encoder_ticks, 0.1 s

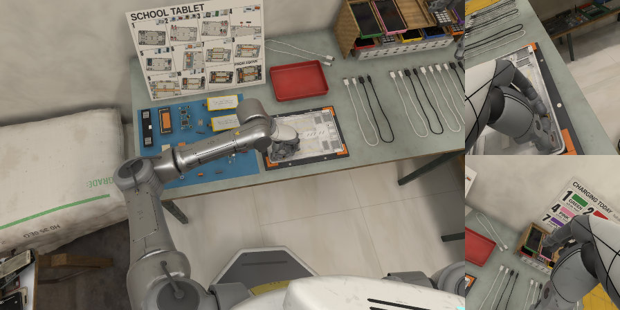R joints 82 81 -42 96 -95 92 -146, 593 -324 465, 0 0 -100, 100 0 0, 104, tips 9 -10 133, 25 112 135, 7 113 135, -11 113 131. L joints 50 31 -61 108 75 -64 0, 505 -44 18, -27 0 -96, -18 98 5, 0, tips 18 -40 122, 19 -61 124, 7 -47 73, -11 -45 65. Torso joints 732. Base. Camera 159 132 956, 36 -1 -93, -6 -100 -1
2987,2969,1575,3140,963,3093,392,104,9,-10,133,25,112,135,7,113,135,-11,113,131,2619,2404,1358,3272,2899,1318,2050,0,18,-40,122,19,-61,124,7,-47,73,-11,-45,65,732,0,0,2048

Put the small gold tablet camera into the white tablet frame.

2986,2969,1575,3140,963,3093,392,104,9,-10,133,25,112,135,7,113,135,-11,113,131,2617,2403,1357,3272,2895,1320,2050,0,20,-45,121,20,-57,122,7,-47,72,-11,-45,65,732,0,0,2048
